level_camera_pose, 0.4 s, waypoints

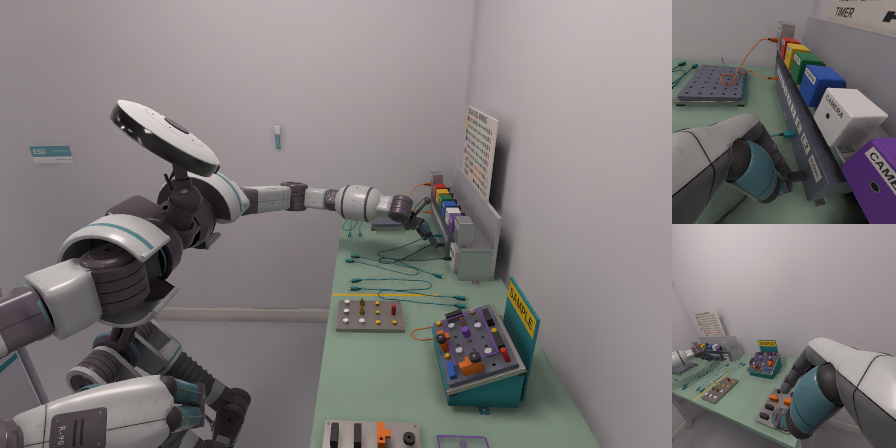R -209 378 347, 5 71 70, 99 -13 7, 13, tips 22 34 153, 23 81 155, 8 54 93. L 378 734 1468, 60 78 -19, -3 -21 -98, 0, tips 19 -47 153, 24 -68 156, 9 -54 86. Base. Camera 786, -1 40 92, 100 4 0
R448595337505571570599487507013t500500500i500500500m500500500 L595683617560578481497479402000t500500500i500500500m500500500 B500500500

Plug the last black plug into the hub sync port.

L597684616560577481497479402000t503488496i502512496m500500495
